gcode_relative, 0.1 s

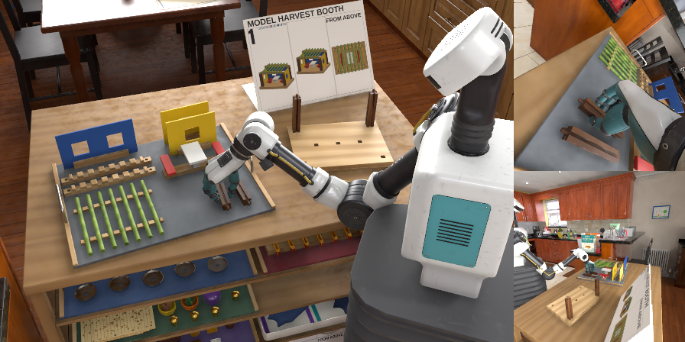R 559 -180 31, 7 -8 -99, 74 67 0, 15, tips 17 30 124, 22 60 126, 5 60 125, -12 58 122, -28 56 109. Base. Camera 58 870 1076, 27 -72 -64, -94 -34 -2

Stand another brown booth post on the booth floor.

G91 G1 X-1.7 Y1.3 Z10.1 A0.0 B0.0 C0.0 S0.4
